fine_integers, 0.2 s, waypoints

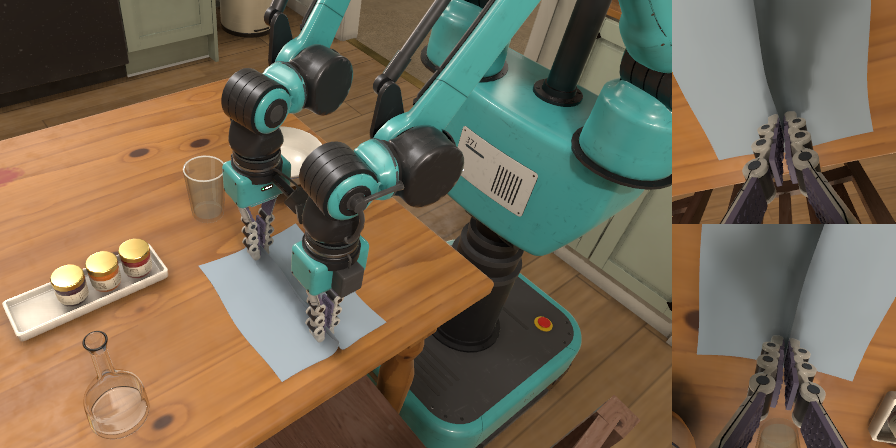R 573 -71 22, 0 0 -100, 100 -3 0, 2. L 581 105 21, 0 0 -100, -100 3 0, 2. Camera 900 458 657, -49 -54 -68, -79 61 9
57292,-7134,2234,-22509,-21887,51,184,58085,10519,2117,21917,-22492,-55,187

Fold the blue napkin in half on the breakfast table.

57474,-7150,3170,-22516,-21893,37,8,58170,10526,3051,21932,-22494,-26,144
